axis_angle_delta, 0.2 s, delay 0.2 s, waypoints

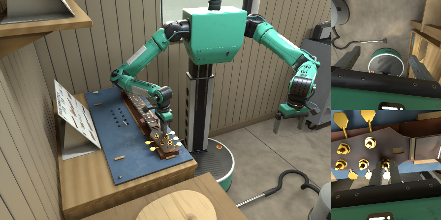R 436 -380 83, 0 0 -100, -96 -28 0, 16. L 702 130 197, 0 0 -100, 0 -100 0, 110. Base. Camera 1442 -557 833, -84 16 -52, 20 98 -2

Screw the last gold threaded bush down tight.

right position: 0.1 0.1 0.0; rotation: 0.01 -0.01 -1.00 52.3; gripper: 0.0
left position: 0.0 0.0 0.0; rotation: -0.58 -0.67 0.45 0.1
base: 0.0 0.0 0.0
